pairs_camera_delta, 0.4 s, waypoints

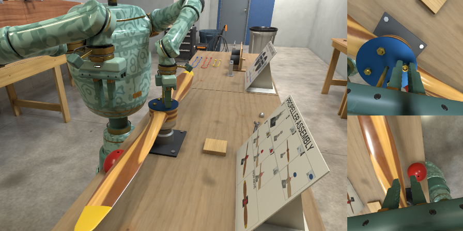R -181 -35 669, 0 90 44, -97 -10 20, 21. L -22 -46 947, 0 90 44, 16 44 -89, 12. Base. Camera 1433, 0 -90 -44

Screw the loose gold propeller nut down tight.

R: position x=+0 y=+0 z=+0 | L: position x=+0 y=+0 z=+1 rotation rx=-0.1 ry=+51.0 rz=+25.2 grip=-5 | base forward=+0 left=+0 turn_left=+0.0
